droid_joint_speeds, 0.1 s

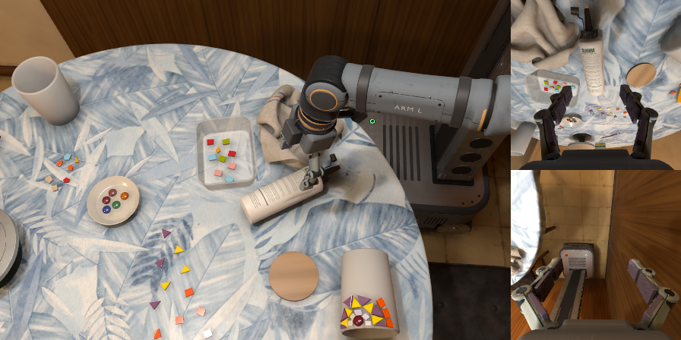R joints 24 0 87 0 -111 0, 532 -216 1016, 0 0 -100, 0 -100 0, 106. L joints -20 45 107 33 -73 42, 386 404 918, 20 11 -97, -46 89 1, 83. Torso joints 893. Camera 367 814 1742, 10 -43 -90, -99 -10 -6

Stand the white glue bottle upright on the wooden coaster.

[0.00, 0.00, 0.00, 0.00, 0.00, 0.00, 0.00, 0.00, -0.15, -0.03, -0.20, 0.04, 0.03, 0.22, 0.000]
